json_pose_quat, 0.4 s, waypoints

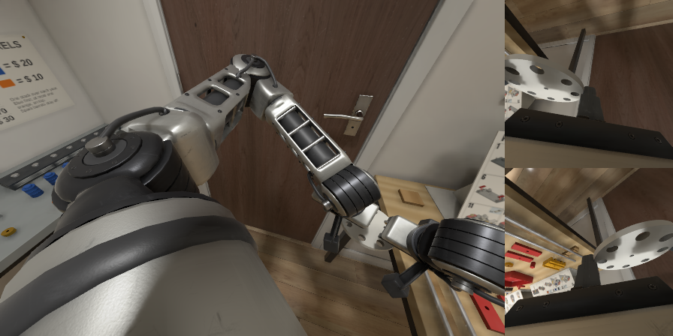R 447 35 904, 54 15 -83, -26 96 0, 0. L 407 169 904, 53 16 -83, -28 96 1, 0. Base. Head 58 42. Camera 85 71 1272, 39 63 -67, 85 -53 0
{"right": {"position": [0.447, 0.035, 0.904], "rotation": [0.290, -0.127, 0.948, 0.038], "gripper": 0.000}, "left": {"position": [0.407, 0.169, 0.904], "rotation": [0.288, -0.134, 0.947, 0.045], "gripper": 0.000}, "base": [0.000, 0.000, 0.000], "head": [1.014, 0.732]}

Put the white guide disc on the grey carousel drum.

{"right": {"position": [0.445, 0.037, 0.905], "rotation": [0.290, -0.130, 0.947, 0.041]}, "left": {"position": [0.408, 0.167, 0.905], "rotation": [0.290, -0.133, 0.947, 0.041]}, "base": [-0.011, 0.000, -0.020], "head": [1.013, 0.732]}
